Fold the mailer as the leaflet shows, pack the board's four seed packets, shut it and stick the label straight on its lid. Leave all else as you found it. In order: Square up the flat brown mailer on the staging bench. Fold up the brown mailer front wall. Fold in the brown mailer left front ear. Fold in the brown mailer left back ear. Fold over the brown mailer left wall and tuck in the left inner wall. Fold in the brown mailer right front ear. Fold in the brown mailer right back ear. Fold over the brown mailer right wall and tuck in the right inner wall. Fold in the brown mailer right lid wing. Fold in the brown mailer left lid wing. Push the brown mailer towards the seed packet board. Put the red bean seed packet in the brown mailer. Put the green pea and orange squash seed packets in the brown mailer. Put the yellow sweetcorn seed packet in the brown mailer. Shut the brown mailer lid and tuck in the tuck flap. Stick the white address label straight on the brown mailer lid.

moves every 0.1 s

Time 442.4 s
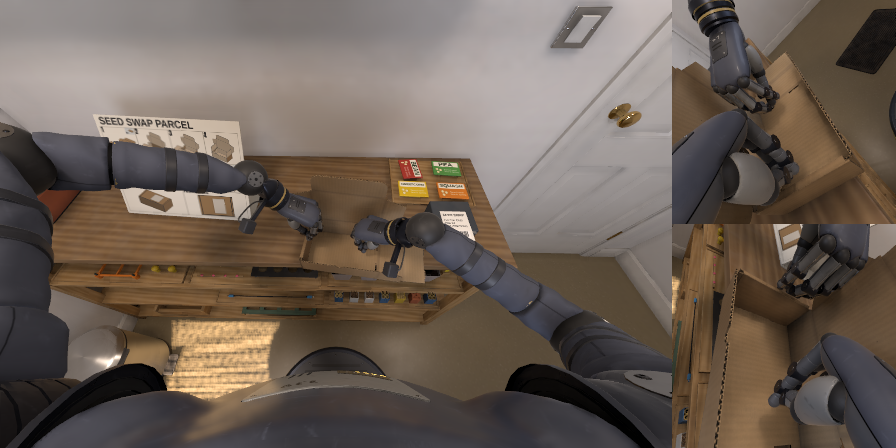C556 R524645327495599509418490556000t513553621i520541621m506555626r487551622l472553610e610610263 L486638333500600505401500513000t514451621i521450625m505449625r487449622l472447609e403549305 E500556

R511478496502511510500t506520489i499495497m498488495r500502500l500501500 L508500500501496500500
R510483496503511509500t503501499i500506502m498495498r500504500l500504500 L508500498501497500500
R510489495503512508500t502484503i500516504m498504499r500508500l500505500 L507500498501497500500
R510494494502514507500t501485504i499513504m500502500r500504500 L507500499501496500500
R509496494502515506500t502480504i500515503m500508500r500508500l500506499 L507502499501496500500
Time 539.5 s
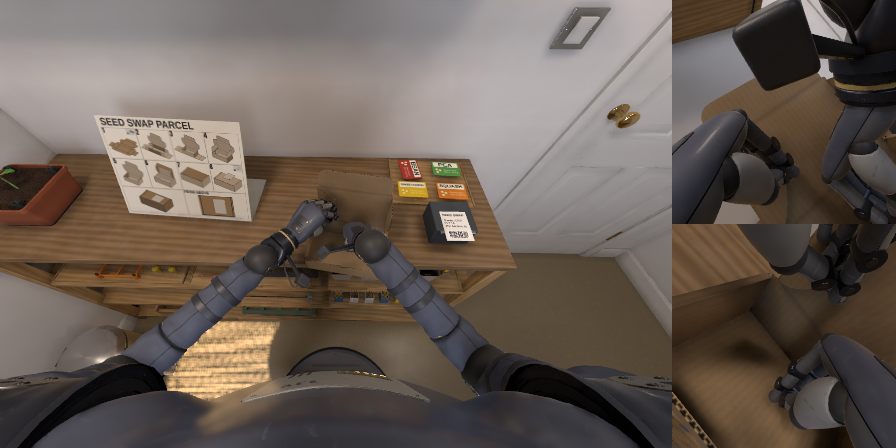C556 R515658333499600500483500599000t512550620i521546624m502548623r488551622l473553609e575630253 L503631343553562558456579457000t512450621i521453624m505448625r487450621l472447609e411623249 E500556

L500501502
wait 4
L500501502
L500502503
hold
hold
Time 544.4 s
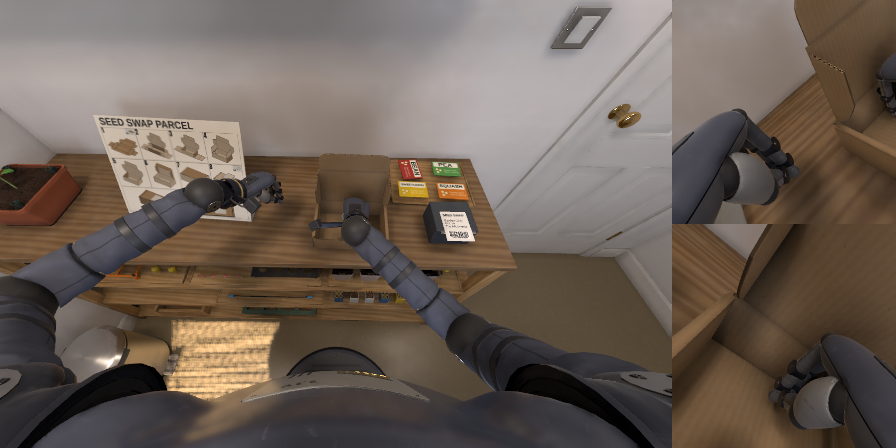C556 R516657360502597525507475597000t514550621i521546624m506551625r488551622l473553609e570626266 L464633360526595516460526412000t512450621i521453624m505447625r487450621l472447609e385590273 E500556

L500500502499499500500
hold
hold
hold
hold
L500500499
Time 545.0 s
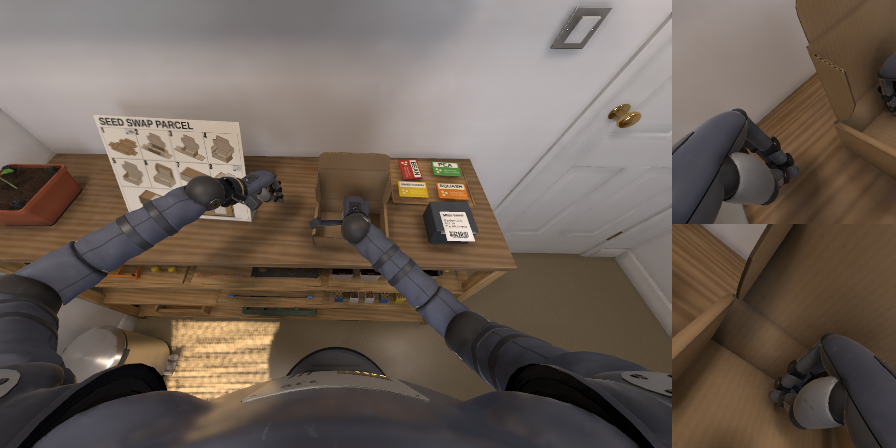C556 R516657361502597525507475597000t514550621i521546624m506551625r488551622l473553609e569626267 L464633360526595515461525411000t512450621i521453624m505447625r487450621l472447609e386590273 E500556

L500499498
hold
hold
hold
R497500505
R493500509500499500500
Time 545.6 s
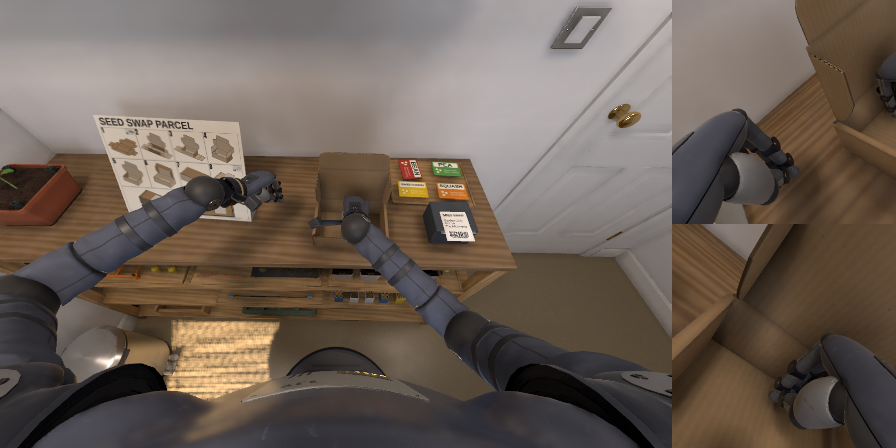C556 R515657362502597525507475597000t514550621i521546624m506551625r488551622l473553609e569626268 L464633360526595515461525411000t512450621i521453624m505447625r487450621l472447609e385590273 E500556

R492500512
R492500512500499500500
R492500512
R492500511 L500500500
R492500511500499500500
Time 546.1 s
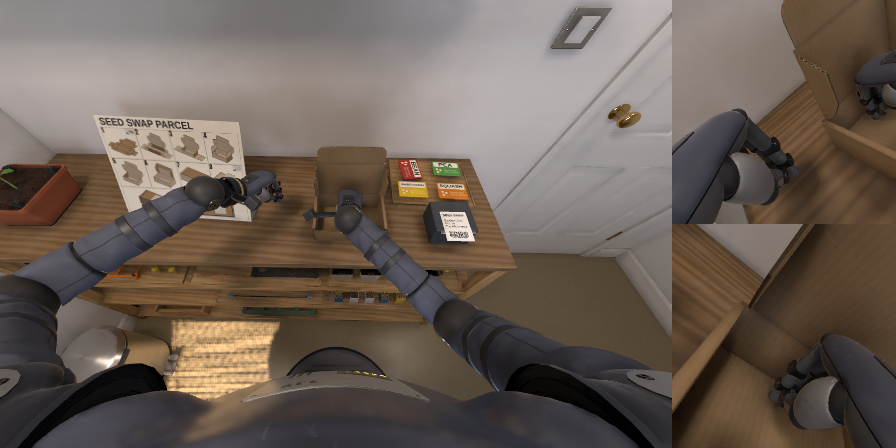C556 R511657368502597525506475597000t514550621i521546624m506551625r488551622l473553609e564624273 L464633360526595515461525411000t512450621i521453624m505447625r487450621l472447609e385590273 E500556

R492499511
R492499511
R492499511500499500500
R493500512
R493500510
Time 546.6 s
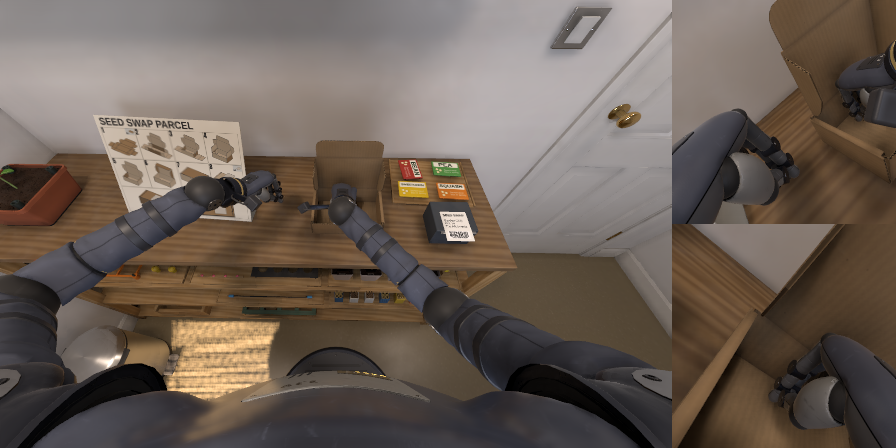C556 R507657374501597524504476597000t514550621i521546624m506551625r488551622l473553609e559621278 L464633360526595515461525411000t512450621i521453624m505447625r487450621l472447609e385590273 E500556

R496497502500499501500
R501495493
R503495489500499500500
R502495490
R500497494500499500500
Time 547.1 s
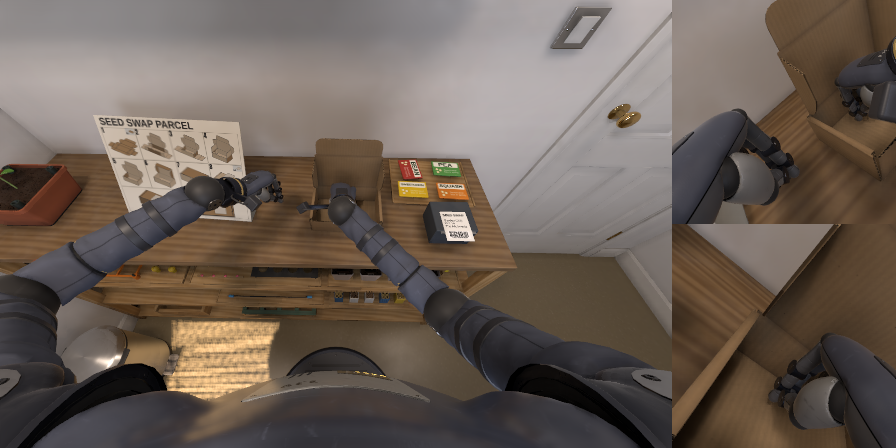C556 R506655372500597525503475597000t514550621i521546624m506551625r488551622l473553609e560622277 L463633360526595515461525412000t512450621i521453624m505447625r487450621l472447609e385590273 E500556

R500499498
hold
hold
hold
R502500499 L502500499500501500500 B501500501
R503500497 L503500498 B503500504
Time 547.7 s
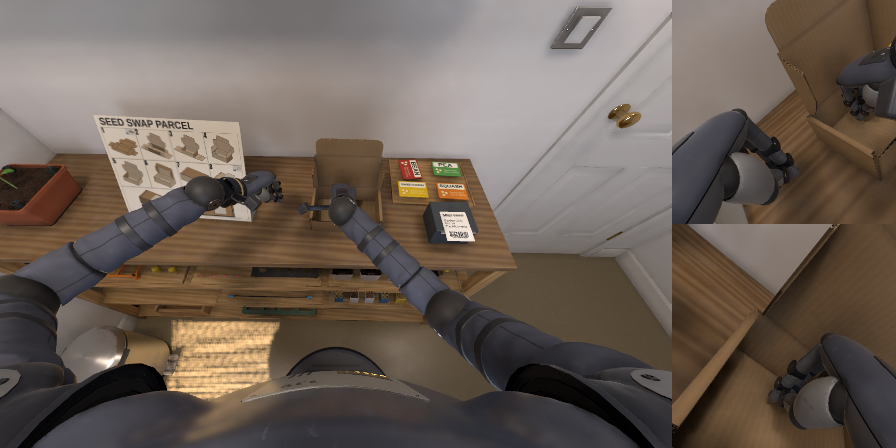C556 R507655371500597525502475597000t514550621i521546624m506551625r488551622l473553609e561622276 L464633360526595515460525412000t512450621i521453624m505447625r487450621l472447609e385590273 E500556

R503500495500501500500e506501498 L503500496 B505500507
R504500494 L504500494 B507500510
R506500492500501500500 L505500493500501500500 B508500512
R509500489500502500500 L508500492500502500500 B510500514
R512500488500502500500 L511500491500503500500 B512500516
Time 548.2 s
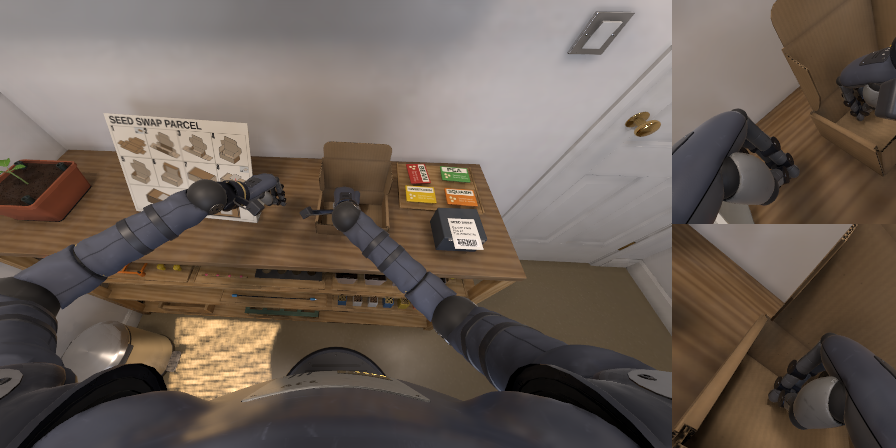C556 R510655367501597525504475597000t514550621i521546624m506551625r488551622l473553609e564623273 L466633356527595515459525412000t512450621i521453624m505447625r487450621l472447609e386590272 E500556

R514500487500503500500 L514500491500503500500 B513500518
R515500486500503500500 L515501491500503500500 B514500519
R517501484500503500500 L515500489500503500500 B515500520
R518500483500504500500 L517499488500504500500 B515500521
R519500483500504499500 L518500488500504500500 B516500522
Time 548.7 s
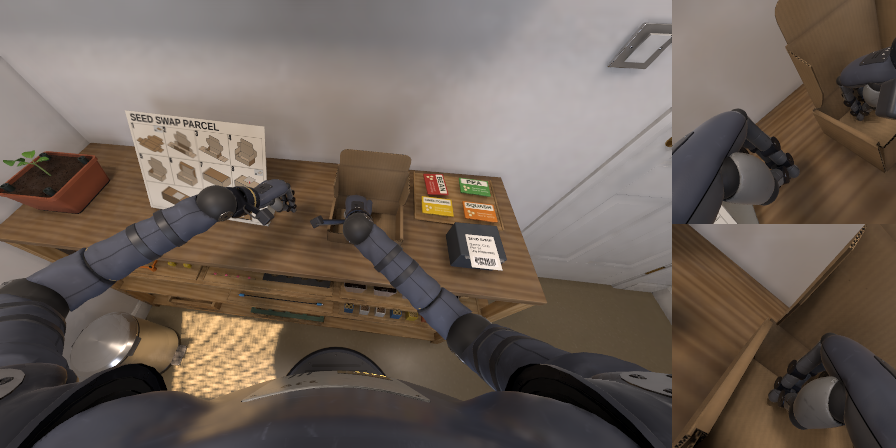C556 R518655359502597525510475596000t514550621i521546624m506551625r488551622l473553609e571626265 L475633350528595513453525415000t512450621i521453624m505447625r487450621l472447609e387593273 E500556

R519500482500504500500 L519500488500504500500 B516500522
R520501482499504500500 L519500489500504500500 B516500522
R520500482499504500500 L519500489500504500500 B515500522
R519500482500504500500 L518500488500504500500 B515500521
R518500483500504500500e515500485 L517500488500504500500 B514500519
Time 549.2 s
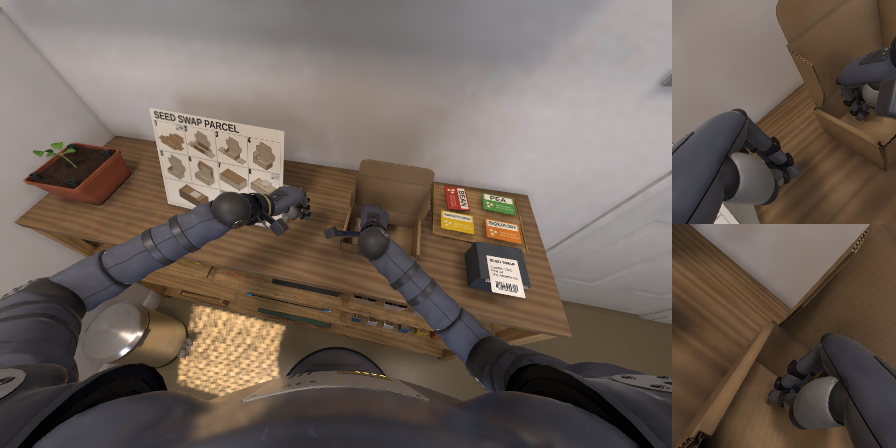C556 R529655349504597524517475595000t514550621i521546624m506551625r488551622l473553609e578628255 L485633344528595511447525419000t512450621i521453624m505447625r487450621l472447609e391596274 E500556

R518500484500504499500 L518500490500504500500 B513500517
R517500485500504499500 L517500491500504500500 B511500516
R515500487500504500500 L515499492500504500500 B510500514
R513500488500503500500 L512499493500503500500 B508500511
R511500490500502500500 L511500495500502500500 B506500508
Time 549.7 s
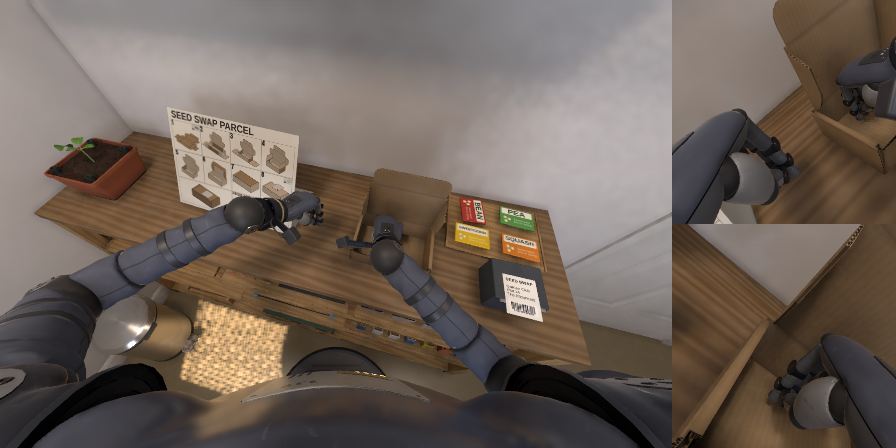C556 R538655341506597524524475594000t514550621i521546624m506551625r488551622l473553609e584628247 L493633339529595509441525423000t512450621i521453624m505447625r487450621l472447609e395599276 E500556

R510500493500502500500 L510500496500502500500 B504500505
R508500496500502500500 L508499498500502500500 B503500503
R506500498500502500500 L506499500
R504500499 L504500501500501500500
R503500498 L503500500
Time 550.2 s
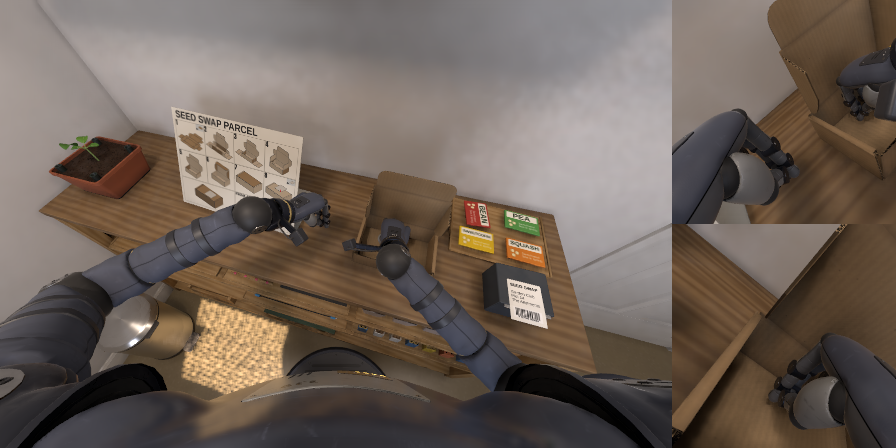C556 R542655339507597524527475593000t514550621i521546624m506551625r488551622l473553609e586628245 L497633338529595508439525425000t512450621i521453624m505447625r487450621l472447609e397600278 E500556

hold
hold
hold
hold
R501488496495494501500
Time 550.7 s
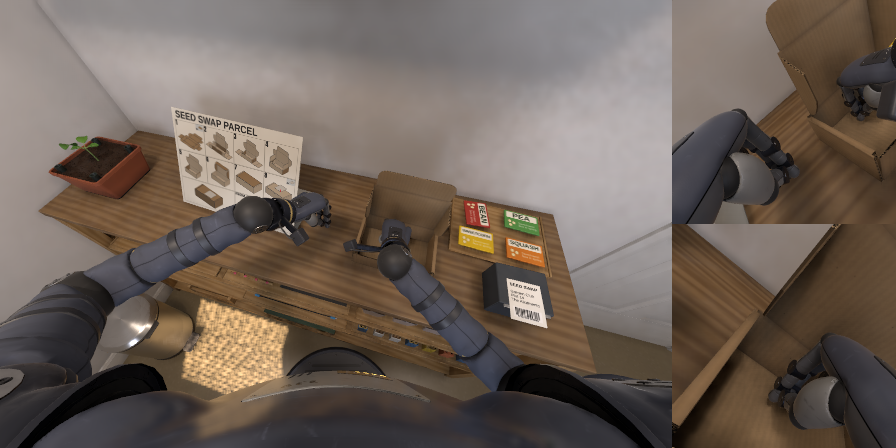C556 R542655338506597523526476594000t514550621i521546624m506551625r488551622l473553609e587628244 L498633338529595508439525425000t512450621i521453624m505447625r487450621l472447609e398600278 E500556

R501476491490489502500
R501472489489487502500
R502474489489486502500
R502480489491484501500
R502487489493483500500
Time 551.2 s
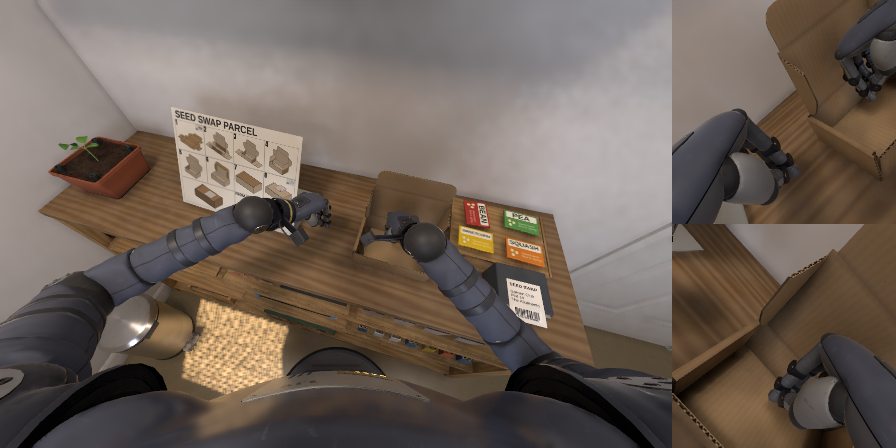C556 R543642331500600506499494600000t514550621i521546624m506551625r488551622l473553609e596623250 L498633338529595508439525425000t512450621i521453624m505447625r487450621l472447609e398600278 E500556

R503492488494484500500
R503495487495483500500
R503495487496483500500
R503495487496483500500
R503495487496483500500
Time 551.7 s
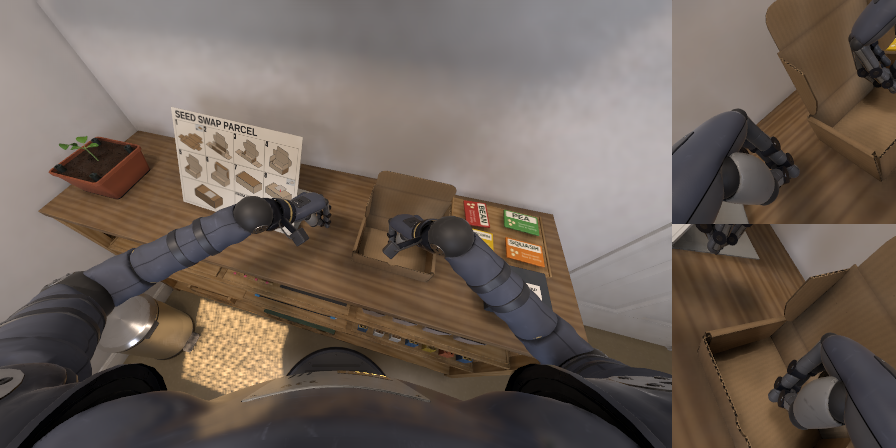C556 R544639324500600497468503595000t514550621i521546624m506551625r488551622l473553609e607617251 L498633338529595508439525425000t512450621i521453624m505447625r487450621l472447609e398600278 E500556

R503496488496483500500
R507497487497483500500
R512498487499482500500
R515499486500482500500
R516500487501482500500
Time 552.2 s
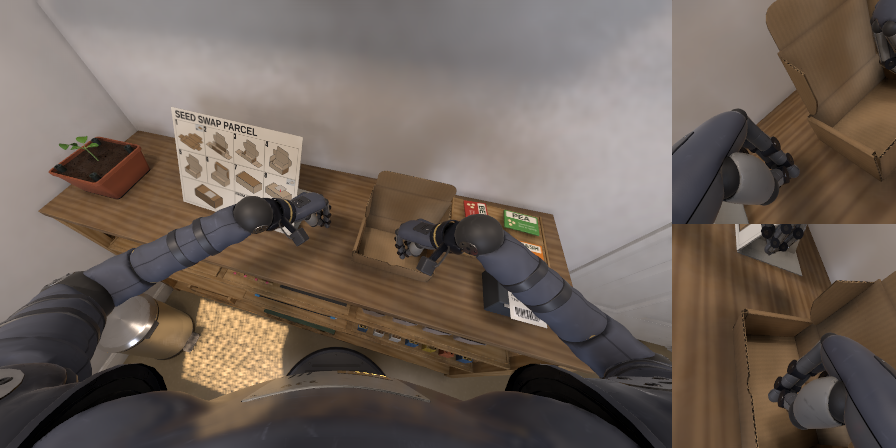C556 R550638317502600495438505578000t514550621i521546624m506551625r488551622l473553609e619607248 L498633338529595508439525425000t512450621i521453624m505447625r487450621l472447609e398600278 E500556

R516500487501482500500
R516499487501483500500t506528483i498483491
R521499488500485501500t505520489i498489494m498491495r500501500l499502500
R527499489500486501500t503502499i500501499m498499498r500504500l499505500
R533499490500487500500t501486503i500511501m498508500r500508500l500508500
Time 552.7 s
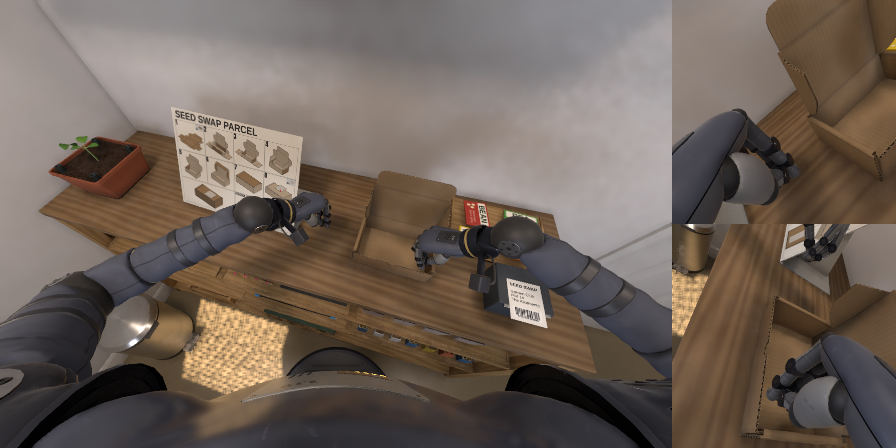C556 R561637310503600497418504557000t514551620i523548624m504552624r488553622l472556609e632590241 L498633338529595508439525425000t512450621i521453624m505447625r487450621l472447609e398600278 E500556

R537499490500489500500t501486504i498510502m500506501r500505500l500505500
R538498492499490500500t501480504i500513502m500510501r500509500l500507500
R537498495499490500500t502484505i500508502m500505501r500504500l500503500
R535497503500492500500t501485501i499512500m500511500r500509500l500511500
R534497512501494499500t500496500i499503500m500503500r500502500l500503500
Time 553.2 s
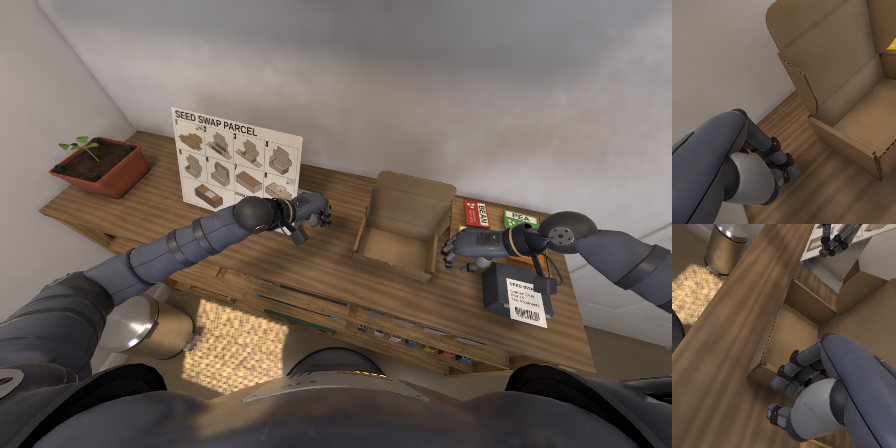C556 R582636309504600498409504542020t515529625i522564625m504564625r488564622l472567609e641567237 L498633338529595508439525425000t512450621i521453624m505447625r487450621l472447609e398600278 E500556

R534498516501495499500t500490500i499510500m500510500r500510500l500510500
R534499517501495500500t500498500i500502500m500502500r500503500l500502500
R530499522501496500500t500490500i500510500m500510500r500510500l500510500
R526498527502496499500t500498500i500502500m500502500r500502500l500502500
R522498530503496499500t500490500i500510500m500509500r500509500l500509500
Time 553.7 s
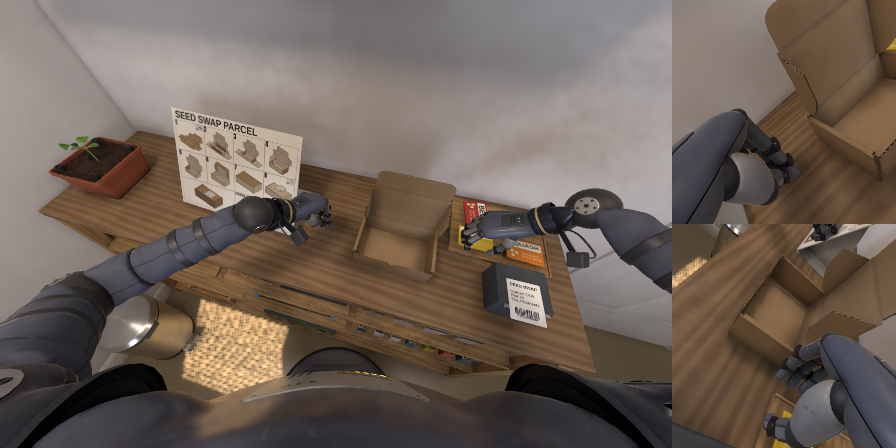C556 R598635321504600502406503534036t515521624i521572626m504573625r487573622l472575609e640573239 L498633338529595508439525425000t512450621i521453624m505447625r487450621l472447609e398600279 E500556

R519499532503496499500t500497500i500502500m500502500r500502500l501502500
R519499533503496499500t500490500i500510500m500510500r500510500l501509500
R519499533503496499500t500498500i500502500m500502500r500502500l500504500
R518501533503497499500t500490500i500510500m500509500r500510500l500509499
R517504533503497500500t500497500i500502500m500502500r500502500l500502500
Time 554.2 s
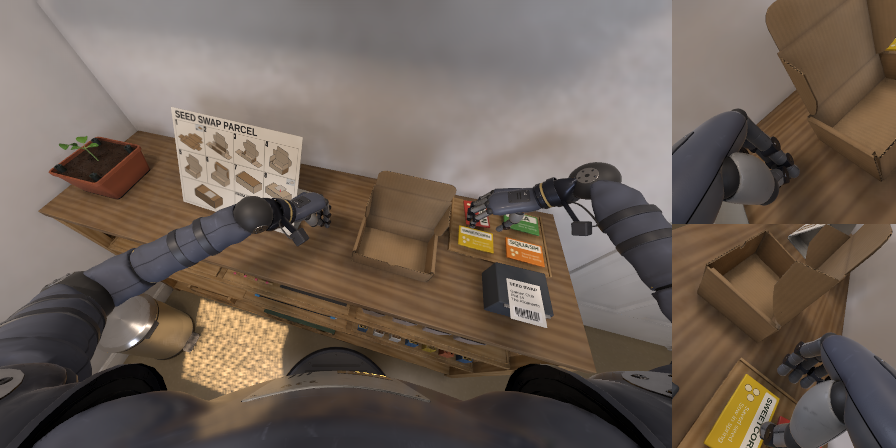C556 R609635339504600507404502527056t515511625i521583626m504583626r487583622l472586609e633585253 L498633338529595508439525425000t512450621i521453624m505447625r487450621l472447609e398600278 E500556

R516506534503497500500t500490500i500510500m500510500r500510500l501505499
R516507534503496499500t500497500i500503500m500503500r500503500l500502500
R516507534503496499500t500489500i500510500m500511500r500511499l500510497
R514507532503497500500t501485500i500512500m500515500r500513499l499513495
R508504519
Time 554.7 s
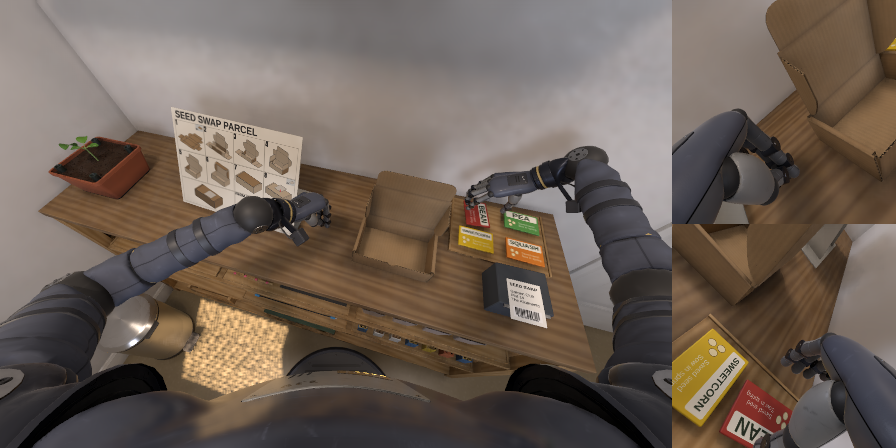C556 R617639357503599512402500521088t515495625i521598626m504598626r487598622l472598606e623589273 L498633338529595508439525425000t512450621i521453624m505447625r487450621l472447609e398600278 E500556

R503501506i500507499r500508500l500506497
hold
hold
hold
hold
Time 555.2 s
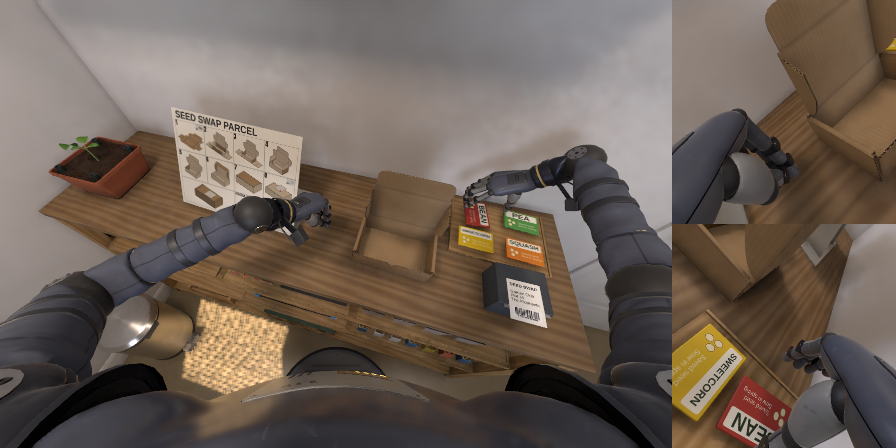C556 R617639358503599513402501521096t515491624i521602625m504603626r487603622l472602604e622588275 L498633338529595508439525425000t512450621i521453624m505447625r487450621l472447609e398600278 E500556

hold
hold
R503509504499500500500m500499500r500499500
R505518509497500500500t500501500i500499500m500501499l500499500
R505522511496500501500m500499500r500499500
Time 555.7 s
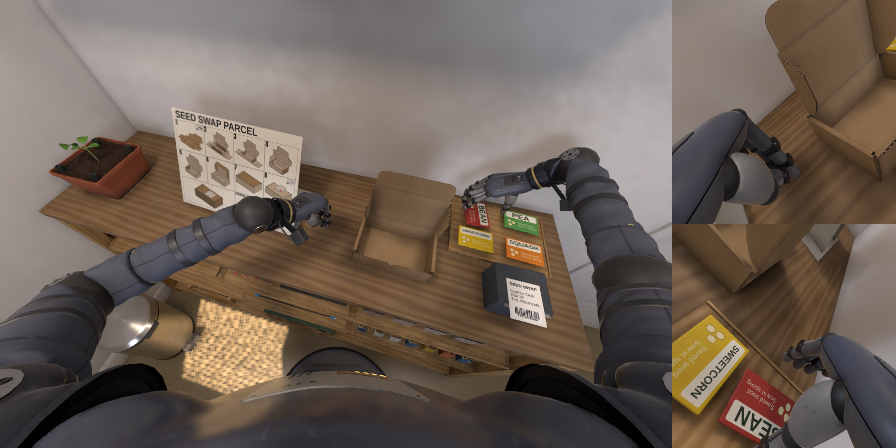C556 R619644360503599510402501521095t516492624i521601625m504603625r487603622l472601604e619588279 L498633338529595508439525425000t512450621i521453624m505447625r487450621l472447609e398600279 E500556

R505522510496500501500r500499500
R504523508497501500500l500498501
R502522505
R501514502
hold
